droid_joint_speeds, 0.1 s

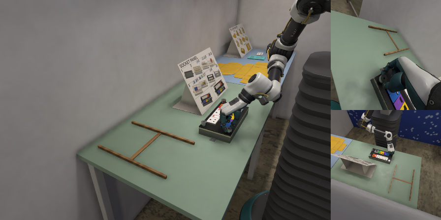R joints -45 18 123 -24 -62 75, 190 -365 68, 1 -1 -100, 63 -78 1, 5, tips 5 32 125, 25 59 126, 7 44 70, -10 42 63, -22 41 57. Torso joints 454. Base. Camera 962 -96 599, -69 -54 -48, -60 80 -4

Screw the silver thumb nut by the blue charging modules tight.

[0.00, 0.00, 0.00, 0.00, 0.00, 0.00, 1.00, 0.018, 0.002, -0.010, 0.000, 0.000, 0.000, 0.000, 0.000, 0.000, 0.000, 0.000, 0.000, 0.000, 0.000, 0.000, 0.000, 0.000, 0.000, 0.00]
